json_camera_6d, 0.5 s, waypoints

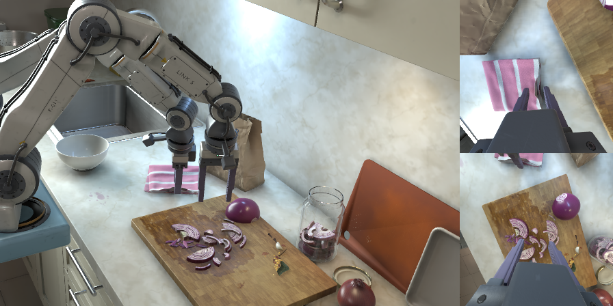R -34 98 1234, -10 82 57, 99 1 15, 51. L -142 86 1480, -11 74 66, 11 67 -74, 30. Camera 780, 8 -89 -45
{"right": {"position": [-0.034, 0.098, 1.234], "rotation": [-0.121, -0.574, 0.810, 0.988, 0.009, 0.154], "gripper": 0.051}, "left": {"position": [-0.142, 0.086, 1.480], "rotation": [0.988, 0.011, 0.151, 0.105, 0.668, -0.737], "gripper": 0.030}}

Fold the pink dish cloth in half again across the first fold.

{"right": {"position": [-0.034, 0.098, 1.234], "rotation": [-0.121, -0.574, 0.810, 0.988, 0.009, 0.154], "gripper": 0.051}, "left": {"position": [-0.143, 0.093, 1.485], "rotation": [0.988, 0.010, 0.152, 0.106, 0.671, -0.734], "gripper": 0.014}}
